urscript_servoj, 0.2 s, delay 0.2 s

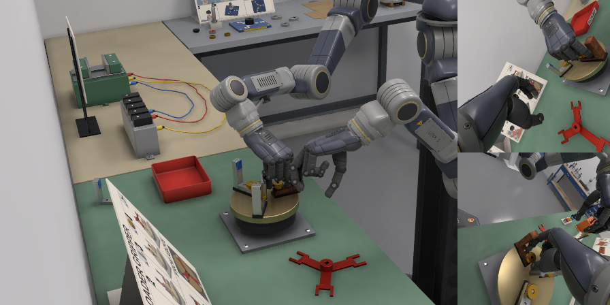R joints -35 66 11 33 28 -100 -90, 480 172 959, 0 0 -100, -58 82 0, 7, tips 1 32 125, 28 63 125, 7 44 70, -10 40 63, -21 40 57. L joints 74 36 -43 112 56 -86 -39, 471 361 1042, 33 13 -93, -83 51 -23, 42, tips 15 -18 125, 24 -76 125, 6 -75 125, -10 -40 66, -21 -39 59. Torso joints 622. Base. Camera 921 1373 1673, -24 -87 -44, -95 30 -8
servoj([-0.6089, 1.1546, 0.1858, 0.5747, 0.4858, -1.7521, -1.5673]) # right
rq_move(238) # right
set_thumb([0.001, 0.032, 0.125]) # right
set_index([0.028, 0.063, 0.125]) # right
set_middle([0.007, 0.044, 0.070]) # right
set_ring([-0.010, 0.040, 0.063]) # right
set_little([-0.021, 0.040, 0.057]) # right
servoj([1.2974, 0.6357, -0.7476, 1.9526, 0.9716, -1.4960, -0.6848]) # left
rq_move(143) # left
set_thumb([0.015, -0.018, 0.125]) # left
set_index([0.024, -0.076, 0.125]) # left
set_middle([0.006, -0.075, 0.125]) # left
set_ring([-0.010, -0.040, 0.066]) # left
set_little([-0.021, -0.039, 0.059]) # left
set_torso([0.622])
set_base([0.000, 0.000, 0.0000])

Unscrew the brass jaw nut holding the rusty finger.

servoj([-0.6087, 1.1537, 0.1856, 0.5761, 0.4857, -1.7522, -1.5682]) # right
rq_move(234) # right
set_thumb([0.015, 0.032, 0.124]) # right
set_index([0.015, 0.061, 0.124]) # right
set_ring([-0.010, 0.040, 0.064]) # right
set_little([-0.021, 0.040, 0.056]) # right
set_thumb([0.015, -0.018, 0.124]) # left
set_index([0.024, -0.075, 0.125]) # left
set_middle([0.006, -0.076, 0.125]) # left
set_little([-0.021, -0.040, 0.059]) # left
set_base([0.000, 0.000, -0.0002])
